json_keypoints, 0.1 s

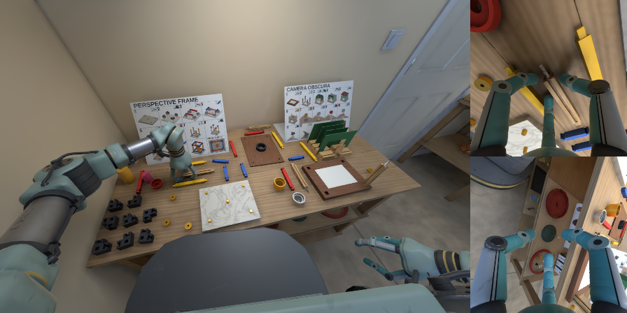R 194 -436 44, 43 43 -79, 90 -10 43, 49, tips 0 -33 147, 28 16 147, -28 17 147. L 565 173 20, 0 0 -100, 99 13 0, 41, tips 0 29 146, 25 -14 147, -24 -14 147. Base. Head -6 46. Camera 105 -10 607, 69 -7 -72, -10 -100 0
{"right": {"points": [142.6, -487.8, 139.4, 163.2, -432.7, 29.2, 225.5, -439.8, 59.1], "thumb": [0.0, -32.7, 146.7], "index": [28.1, 16.4, 146.5], "middle": [-28.4, 16.6, 146.8]}, "left": {"points": [565.4, 173.0, 140.4, 595.2, 176.9, 20.3, 534.6, 169.2, 20.5], "thumb": [0.0, 29.0, 146.2], "index": [24.7, -14.3, 146.7], "middle": [-24.4, -13.9, 146.8]}, "base": [0.0, 0.0, 0.000], "head": [-0.099, 0.803]}

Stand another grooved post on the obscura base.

{"right": {"points": [142.3, -487.9, 139.4, 162.9, -432.7, 29.2, 225.3, -439.9, 59.2], "index": [28.3, 16.5, 146.6], "middle": [-28.4, 16.1, 146.9]}, "left": {"points": [565.2, 173.3, 135.6, 595.3, 177.2, 15.5, 534.5, 169.5, 15.7], "thumb": [0.0, 29.1, 146.2], "index": [24.7, -14.9, 146.9], "middle": [-24.7, -14.1, 146.9]}, "base": [0.1, 0.0, 0.000]}
